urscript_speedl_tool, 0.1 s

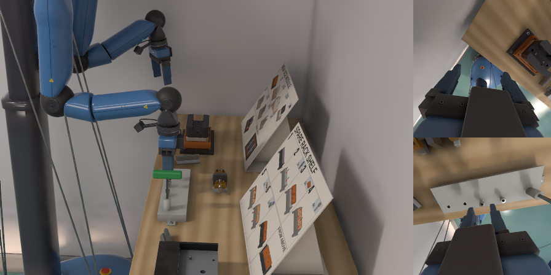R -88 759 1472, 0 100 0, -2 0 -100, 36. L -147 649 2033, 11 99 6, 45 0 -90, 94. Base. Camera 1700, 1 40 92, 100 -4 0

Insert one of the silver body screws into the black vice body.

speedl(in_tool([0.007, -0.002, 0.057, 0.00, 0.00, 0.00]), a=5) # right
rq_move(157) # right
speedl(in_tool([0.000, 0.000, 0.000, 0.00, 0.00, 0.00]), a=5) # left
rq_move(0) # left
set_base([0.000, 0.000, 0.00])
